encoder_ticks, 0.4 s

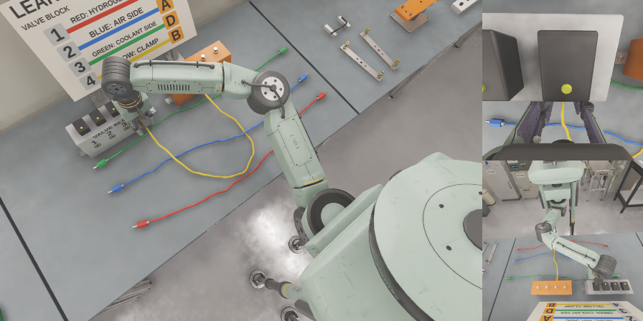R joints 20 108 -89 75 107 -96 57, 787 197 61, 0 0 -100, -1 -100 0, 33. Torso joints 581. Base. Camera 313 264 902, 22 -26 -94, -63 -78 7
2270,3273,1040,2898,3263,955,2696,33,581,0,0,2048

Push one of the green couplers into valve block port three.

2275,3280,1051,2903,3268,946,2690,33,581,0,0,2048
